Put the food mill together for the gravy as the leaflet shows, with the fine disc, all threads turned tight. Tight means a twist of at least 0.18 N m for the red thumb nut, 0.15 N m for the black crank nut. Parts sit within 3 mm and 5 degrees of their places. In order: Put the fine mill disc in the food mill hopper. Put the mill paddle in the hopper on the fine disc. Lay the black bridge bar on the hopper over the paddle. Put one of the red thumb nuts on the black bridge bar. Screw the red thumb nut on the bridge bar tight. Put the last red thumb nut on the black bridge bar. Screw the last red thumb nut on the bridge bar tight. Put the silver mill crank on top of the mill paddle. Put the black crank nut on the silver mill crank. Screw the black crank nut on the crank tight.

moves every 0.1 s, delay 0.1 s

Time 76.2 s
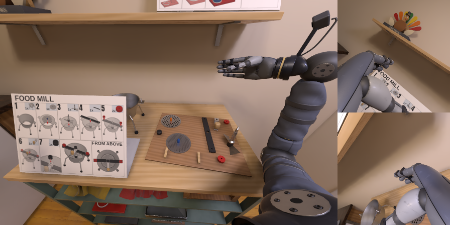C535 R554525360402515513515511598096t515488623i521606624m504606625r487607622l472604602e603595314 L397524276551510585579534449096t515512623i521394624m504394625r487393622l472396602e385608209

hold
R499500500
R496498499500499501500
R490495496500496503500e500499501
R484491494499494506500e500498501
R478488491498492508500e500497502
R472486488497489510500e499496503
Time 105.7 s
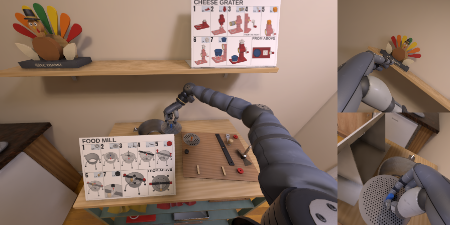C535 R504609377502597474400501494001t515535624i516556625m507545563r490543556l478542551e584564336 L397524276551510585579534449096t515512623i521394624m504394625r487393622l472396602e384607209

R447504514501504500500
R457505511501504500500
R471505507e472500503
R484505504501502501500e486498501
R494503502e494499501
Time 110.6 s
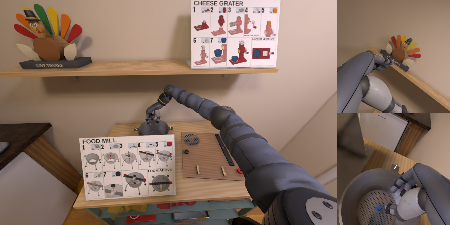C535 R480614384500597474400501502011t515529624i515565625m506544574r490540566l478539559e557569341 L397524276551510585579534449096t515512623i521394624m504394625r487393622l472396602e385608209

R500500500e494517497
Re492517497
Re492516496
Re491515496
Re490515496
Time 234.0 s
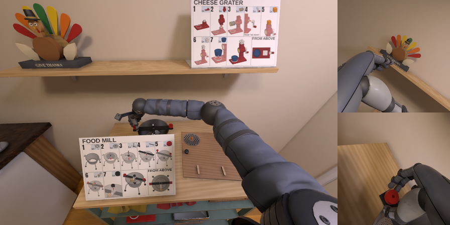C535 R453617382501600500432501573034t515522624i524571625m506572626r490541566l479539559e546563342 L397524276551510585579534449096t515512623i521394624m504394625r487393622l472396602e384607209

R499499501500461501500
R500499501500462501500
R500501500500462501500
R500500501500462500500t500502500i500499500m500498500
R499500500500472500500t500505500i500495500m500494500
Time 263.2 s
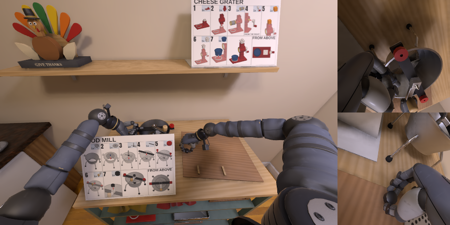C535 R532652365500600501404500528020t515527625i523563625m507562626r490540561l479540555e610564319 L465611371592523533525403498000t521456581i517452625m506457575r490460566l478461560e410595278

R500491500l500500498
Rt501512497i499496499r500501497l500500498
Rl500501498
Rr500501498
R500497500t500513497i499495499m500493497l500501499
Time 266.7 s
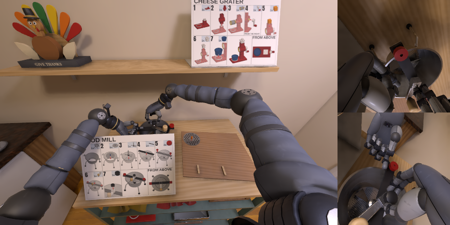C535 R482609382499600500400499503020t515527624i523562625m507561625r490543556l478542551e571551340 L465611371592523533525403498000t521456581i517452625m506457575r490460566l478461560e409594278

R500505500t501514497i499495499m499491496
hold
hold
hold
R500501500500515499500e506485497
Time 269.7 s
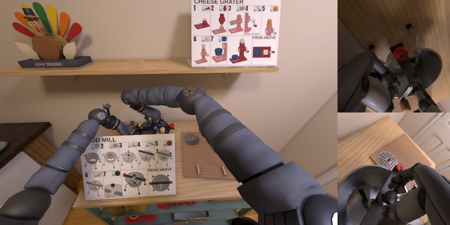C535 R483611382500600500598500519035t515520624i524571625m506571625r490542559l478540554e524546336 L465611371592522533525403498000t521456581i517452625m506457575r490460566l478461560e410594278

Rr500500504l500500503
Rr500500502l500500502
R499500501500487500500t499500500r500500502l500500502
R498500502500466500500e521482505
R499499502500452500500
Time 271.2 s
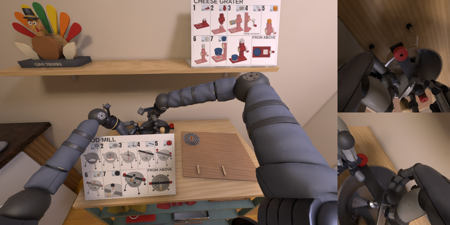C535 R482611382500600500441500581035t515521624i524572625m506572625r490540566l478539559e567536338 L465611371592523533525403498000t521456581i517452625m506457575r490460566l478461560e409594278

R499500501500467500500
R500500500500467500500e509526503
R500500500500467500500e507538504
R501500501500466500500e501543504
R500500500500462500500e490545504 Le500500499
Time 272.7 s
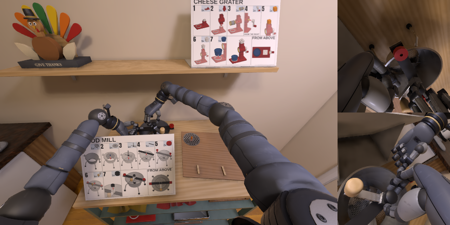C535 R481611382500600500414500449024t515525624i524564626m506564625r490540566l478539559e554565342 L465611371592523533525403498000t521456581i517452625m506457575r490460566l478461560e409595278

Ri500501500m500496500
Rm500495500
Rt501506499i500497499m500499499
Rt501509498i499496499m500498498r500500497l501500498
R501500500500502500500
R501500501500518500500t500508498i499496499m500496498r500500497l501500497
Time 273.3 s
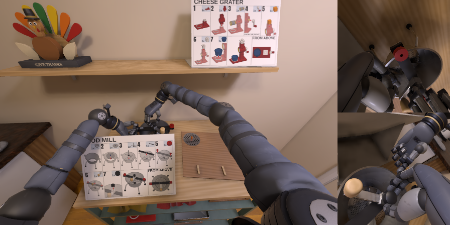C535 R481611382500600500414500449022t515526624i524563625m506562625r490540565l478539559e554565342 L465611371592523533525403498000t521456581i517452625m506457575r490460566l478461560e410595278

R500500501500539500500t500509498i500495499m500495498r500500497e543496497
R501500499500547500500t501510498i499494499m500494498l501500498e547487495
R501499498500545501500t502512497i499494498m500494498r500500497l501501498
R500500499500542501500t502513497i499493498m500493498r500500497l500500498
R500500500500539500500t502514497i499492498l500500498
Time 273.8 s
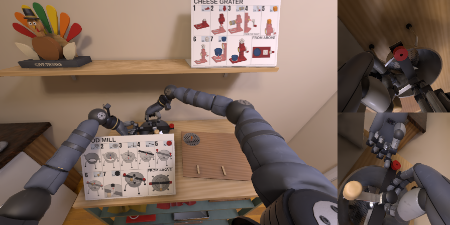C535 R481611382500600500400500508020t514527624i524563625m506562625r490540561l479540555e571561340 L465611371592523533525403498000t521456581i517452625m506457575r490460566l478461560e409595278

R500500500500537500500r500501497l500500498e507479498
R500500500500537500500l500501498 Le498499500
R500500499500539500500t502512497i498493498m500494498l500501498
R499500499500541500500t502513497r500501499
R499500500499543500500t502514496m500493497r500501499l500501499e479491504
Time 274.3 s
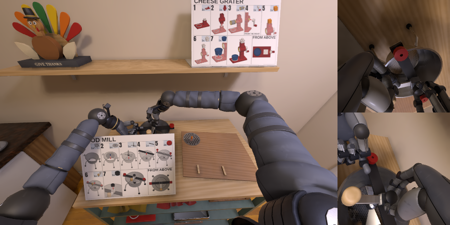C535 R482611382500600500430500571020t514528624i524563626m506562625r490541557l478541552e575551339 L465610371592522533524403498000t521456581i517452625m506457575r490460566l478461560e409594278

R500501500499549499500
R500501500500555499500i499492497r500502499
R499500499500557499500e451499504
R499500500499558500500
R500500500499558500500
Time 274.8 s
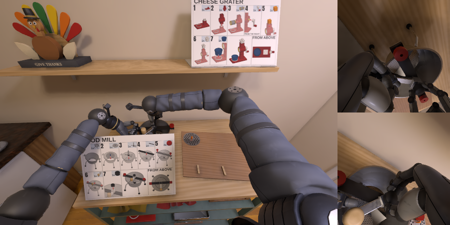C535 R482611383499600500504500600019t514527624i524563625m506561625r490542556l478542551e557549342 L465611371592523533525403498000t521456581i518452625m506457575r490460566l478461560e409594278

R500500499499558499500e445510495
R500500499499557499500
R499500498499552499500t503510498i499495499m500496499e452508488
R499501498499533500500t501503500i500499500m500499500 Li499499500
R499500499499514500500t500499500i500501500m500501500
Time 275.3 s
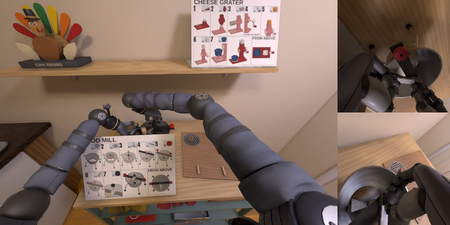C535 R482611383500600501592500538020t513527624i524562625m506561625r490543556l478542551e530554339 L465611371592523533525403498000t521456581i518453624m506457575r490460566l478461560e409594278

Rt500498500i500502500m500502500
Rt501497500i500503500m500503500
R500500499t501496500i500505500m500505500 Li500498501
Rt501495500i500507500m500508500r500499502l500500503
Rt501498500r500498506l500499504
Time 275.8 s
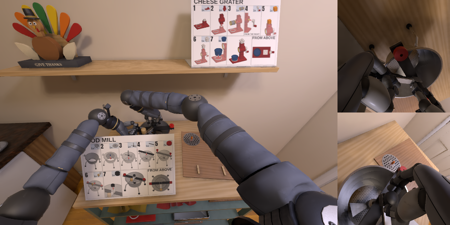C535 R482611382500600500596500527027t513523625i524566625m507565625r490543556l478542551e527555338 L465611371592523533525403498000t521456581i517454624m506457575r490460566l478461560e409594278

Rr500498505l501498506
Ri499501500r500497504l501499503
Rr500498503
Rt501500500r500499503l500500502
R500500500500499500500
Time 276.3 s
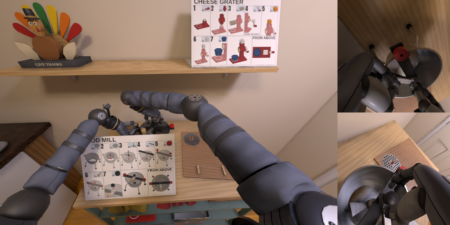C535 R482611382500600500596500527035t514521625i524572625m507572625r490539562l479540556e527554338 L465611371592523533525403498000t521456581i517452625m506457575r490460566l478461560e409594278

R500500500500483500500
R500500500500461500500r500501501l500500501e533488509
R501499500500448501500r500501501
R502499500500445501500r500501501l500499501e551485507
R501500500500445500500
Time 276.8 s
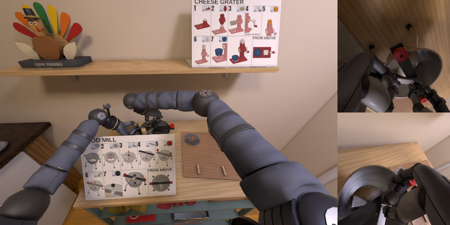C535 R482611383500600500573500569035t515521625i523572625m507572625r490540565l478540559e539551340 L465611371592522533524403498000t521456581i517452625m506457575r490460566l478461560e410594278

R500500499500444500500
R499500499500444501500e550498499
R500499500500445501500l501500500
R500499500500449501500
R500500500500454501500e527499495
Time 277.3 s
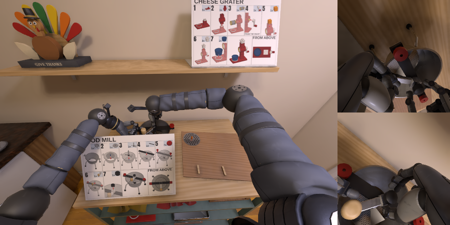C535 R482611382501600500478500597035t515521625i523572625m507572625r490540566l478539559e565548341 L465611371592522533524403498000t521456581i518452625m506457575r490460566l478461560e409594278

R500500500500458501500
R499499501500462501500
R500500501500464500500
R500500501500464500500
R500500501500462501500e496527503 L500500500
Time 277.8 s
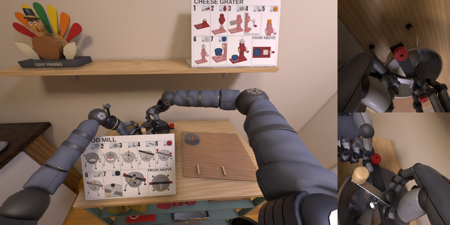C535 R482611382500600500416500554035t515521625i523572625m507572625r490540566l479539559e575550339 L465611371592522533525403498000t521456581i518452625m506457575r490460566l478461560e409594278

R499500500500461501500e488537503
R500501500500459500500e477536504
R500501500500453499500
R500501499501449500500
R499500499501452500500
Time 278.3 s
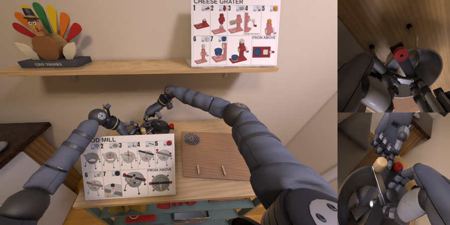C535 R482611382500600499402500481035t515521625i523572625m507572625r490540566l479539559e565565341 L465611371592523533525403498000t521456581i518452625m506457575r490460566l478461560e409594278

R499500499500456500500
R499499500500464500500t500506500i500496500m500495500
R500499500501480499500
Ri500496500m500495500
R502499500t500505500i500496500m500495500
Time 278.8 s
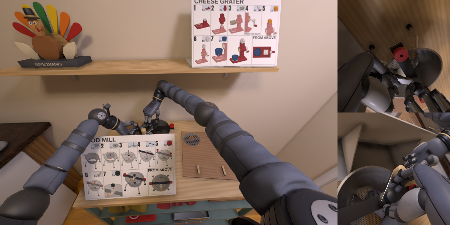C535 R482611382499600499436499423028t515525625i523569625m507568625r490540566l479539559e539564340 L465611371592522533524403498000t521456581i518452625m506457575r490460566l478461560e410594278

Rt500505500i500496500m500495500
Rt500502500i500496500m500497500
R500500500500500500500i501500500
Rt501507498i500498499m500497498
R500500500t501513497i499496499m500494498r500500497l500500498
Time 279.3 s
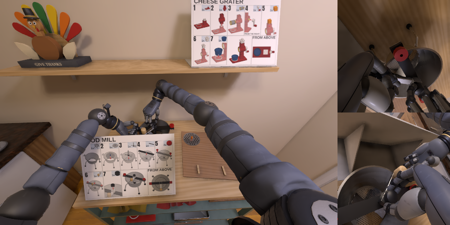C535 R482611382500600500437500423022t515527625i524565626m507565626r490540566l479539559e539563340 L465611371592523533525403498000t521456581i518452625m506457575r490460566l478461560e409594278

Rt501516495i499493498m499492497
R500500500500506500500l501500497
R500500500500522500500i499493498r500500497e537504505
R501500500500535500500m500492497l501501497
R501499500500542500500r499500497
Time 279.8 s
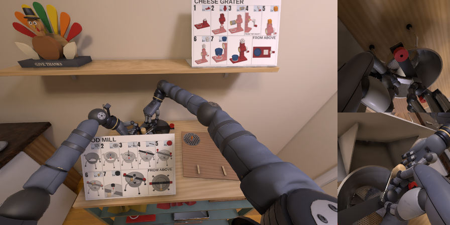C535 R482611382501600500426500432019t515530624i524565625m506564625r491540562l479539557e546564341 L465611371592522533524403498000t521456581i518452625m506457575r490460566l478461560e410594278

R501499500500548500500e555499497
R500499500500549501500r500500497l500500498
R499499499500546501500
R499499499500543501500t502514496l500500498
R500499500500541500500i499493498r500501498l500501498e516482497
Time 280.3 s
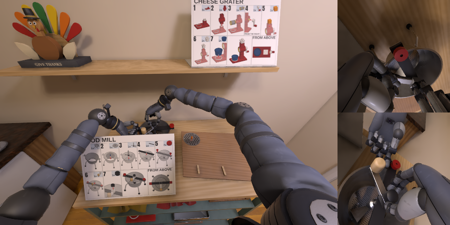C535 R482611382500600500400500501019t515530624i524565625m506564625r490540559l479540554e572563340 L465611371592522533525403498000t521456581i518452625m506457575r490460566l478461560e409594278

R500500500500539500500
R499500500500539500500e500493500 Le500500499
R499499500500542500500r499502499l500501499 Li499500500
R500500500500546500500
R500500500500549500500
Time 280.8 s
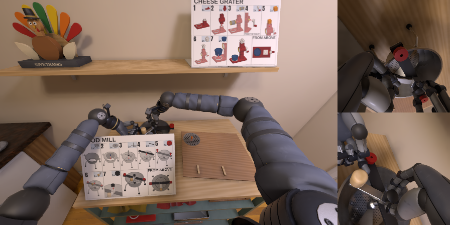C535 R482611382500600500434500575019t515530624i524564625m506564625r490541556l479541551e575558339 L465611371592523533525403498000t521456581i517452625m506457575r490460566l478461560e409594278

R500500501500552500500
R500500501499556499500e454498506
R500499500499558499500
R500499500500558499500e445501500 Le500500501
R500500500499558499500e444500497
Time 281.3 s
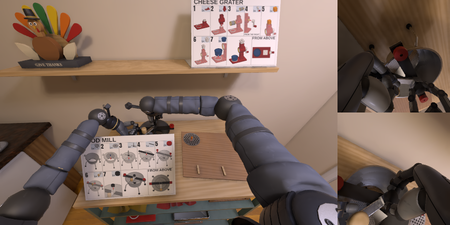C535 R482612383499600500525500597019t515529624i524564625m506563625r490543556l478542551e555558342 L465611371592522533525403498000t521456581i517452625m506457575r490460566l478461560e409594278

R500500499499551499500t502510498i499496499m500496499e450492494 Le500502501
R500499499499531499500t501503500i500499500m500499500e468490495
R500499500499512499500t500499500i500501500m500501500
Rt500498500i500503500m500502500
Rt500497500i500504500m500504500
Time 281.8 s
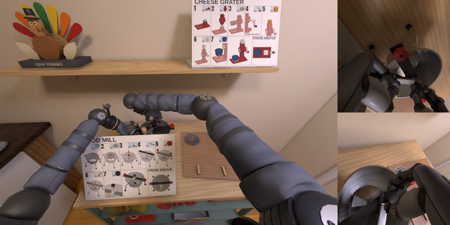C535 R482612382500600500581500558022t514528625i524564625m506564626r490543556l478542551e536556340 L465611371592522533524403498000t521456581i517452625m506457575r490460566l478461560e410594278

Rt501495500i500506500m500506500r500500501l500500501
Rm500506499r500500503l500498504
Rm500504499r500499504l500499503
Rm500502500r500498507l501498505
Rr500499504l500500503
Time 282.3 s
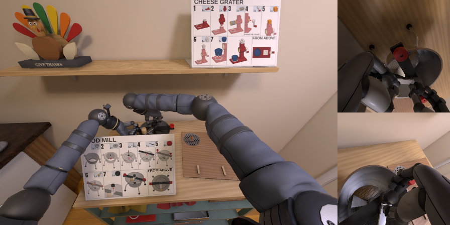C535 R482611382500600500582500558034t515522625i524571625m506571625r490542559l478540554e536556340 L465611371592522533524403498000t521456581i517452625m506457575r490460566l478461560e410594278

Rr500501504l500500503
R500500499500493500500i500501500r500500502l500500502e507496501
R500500500500472501500r500500502
R501500500500453501500l501500501e543490506
R502499500500445500500r500499501l501500501
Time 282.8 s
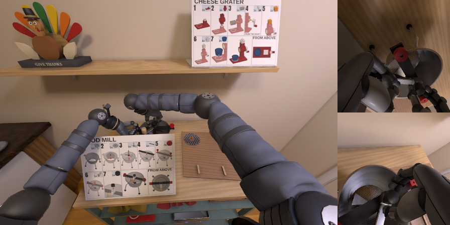C535 R482611382500600500570500572035t515522625i524572625m506572625r490541564l478540558e541554341 L465611371592522533524403498000t521456581i517452625m506457575r490460566l478461560e410594278

R502499500500443500500r500499501e553493500
R500500499500443501500
R499500499500444501500r500500501l500499501e547500495
R499500500500448501500
R500500500500452501500e529499494
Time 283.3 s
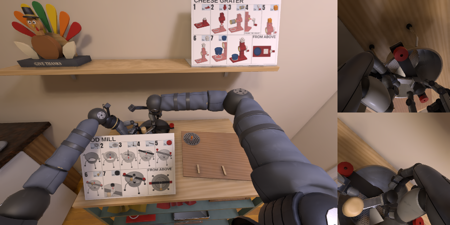C535 R482611382501600499474501596035t515522625i524572625m506572625r490540566l479539559e567551341 L465610371592522533525403498000t521456581i517452625m506457575r490460566l478461560e409594278

R501500500500457501500
R500499501501461501500
R499500501500463501500
R500500501500463501500
R500500501500462500500e491524502
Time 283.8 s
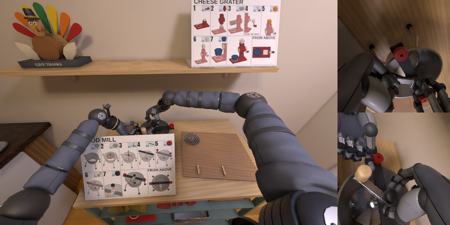C535 R482611382500600500413500549035t515522625i524572625m506572625r490540566l478539560e575554339 L465611371592523533525403498000t521456581i517452625m506457575r490460566l478461560e409594278

R500500500501462500500e482532504
R500500500500458500500e471536503
R500501500500451500500
R500501499500449500500
R499499499501453500500
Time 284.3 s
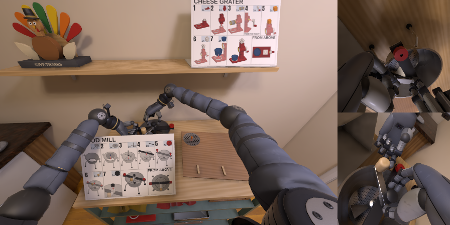C535 R482611382500600499403500474035t515522625i524572625m506572625r490540566l478539560e563568341 L465611371592523533525403498000t521456581i517452625m506457575r490460566l478461560e409594278

R499499499501458500500t500503499i500499500m500498500
R500499499501471500500t500506499i500496500m500495500
R500499500501487499500t500506500
Ri500496500m500495500e493494499
Rt500503500i500496500m500495500
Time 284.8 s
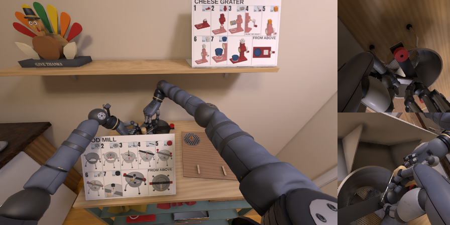C535 R482611382499600500436499423027t515526624i524569625m506568625r490540566l478539560e540565341 L465611371592522533524403498000t521456581i517452625m506457575r490460566l478461560e410594278

Rt500504500i500496500m500495500
Rt500500499i500496500m500500499
Ri500496501m500501500
Rt500503499i499500500m500498499
Rt501509498i499498499m500494499r500500499l500501499
